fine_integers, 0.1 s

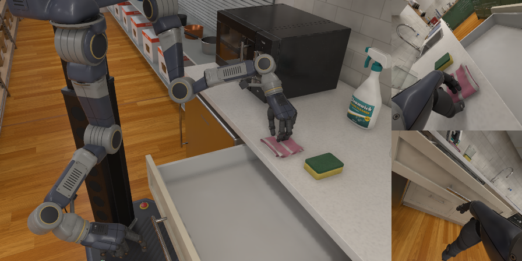R 253 -398 3, 22 13 -97, 84 48 26, 96, tips 15 -13 123, 24 106 124, 7 106 125, -10 40 66, -22 39 59. L 557 101 158, 5 -4 -100, -74 67 -6, 26, tips 15 -27 124, 24 -67 126, 6 -67 125, -10 -40 66, -21 -39 60. Camera 664 -846 783, -33 77 -55, 92 39 0
25276,-39764,269,15000,25895,3371,9600,1521,-1252,12287,2392,10574,12431,651,10613,12506,-1006,3988,6595,-2163,3877,5920,55744,10060,15820,-12656,28408,-889,2558,1506,-2650,12432,2377,-6703,12565,630,-6714,12513,-965,-4044,6559,-2135,-3920,5964

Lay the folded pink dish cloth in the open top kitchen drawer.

25268,-39768,263,15002,25897,3374,9600,1523,-1176,12323,2393,10632,12483,648,10629,12504,-1011,3981,6599,-2132,3923,5895,55785,10008,15634,-12593,28437,-945,2438,1510,-2900,12433,2376,-6408,12567,630,-6472,12517,-966,-4044,6564,-2118,-3922,5973
